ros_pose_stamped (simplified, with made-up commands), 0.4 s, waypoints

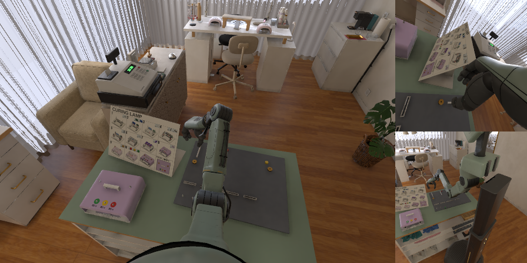R 729 -96 212, 1 2 -100, 77 64 2, 51, tips 20 21 149, 30 91 150, 8 91 150, -13 48 80. Base. Camera 109 -13 921, 69 -11 -72, -16 -99 0
pose: {position: {x: 0.7294, y: -0.0959, z: 0.2124}, orientation: {x: -0.426, y: -0.905, z: -0.012, w: 0.000}}
gripper: {position: 0.0511}
thumb: {thumb_x: 0.0198, thumb_y: 0.0211, thumb_z: 0.1487}
index: {index_x: 0.0305, index_y: 0.0912, index_z: 0.1504}
middle: {middle_x: 0.0082, middle_y: 0.0914, middle_z: 0.1500}
ring: {ring_x: -0.0133, ring_y: 0.0482, ring_z: 0.0798}
base: {forward: 0.0000, left: 0.0000, turn_left: 0.000}

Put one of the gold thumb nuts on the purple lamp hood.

pose: {position: {x: 0.7352, y: -0.1023, z: 0.0644}, orientation: {x: -0.432, y: -0.902, z: -0.014, w: -0.003}}
gripper: {position: 0.0513}
thumb: {thumb_x: 0.0199, thumb_y: 0.0209, thumb_z: 0.1487}
index: {index_x: 0.0304, index_y: 0.0914, index_z: 0.1504}
middle: {middle_x: 0.0082, middle_y: 0.0912, middle_z: 0.1501}
ring: {ring_x: -0.0133, ring_y: 0.0482, ring_z: 0.0799}
base: {forward: 0.0002, left: 0.0000, turn_left: 0.000}
